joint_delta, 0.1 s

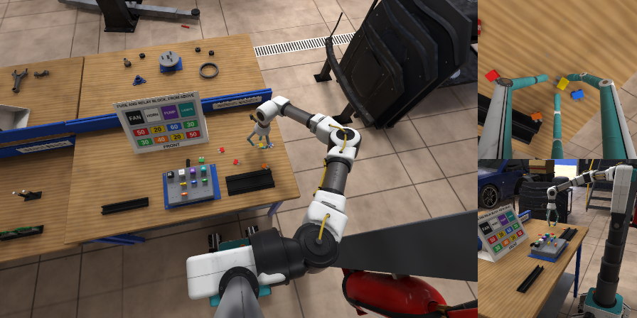R joints 79 42 -102 71 -90 68 -62, 594 -229 32, 0 4 -100, 2 -100 -4, 47, tips 0 -29 199, 26 15 200, -26 15 200. Torso joints 491. Base. Camera 38 -18 1133, 40 -7 -91, -18 -98 0

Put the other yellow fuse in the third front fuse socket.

R446566562469645464336499t500501500i500499500m500500500 T501 B500500500
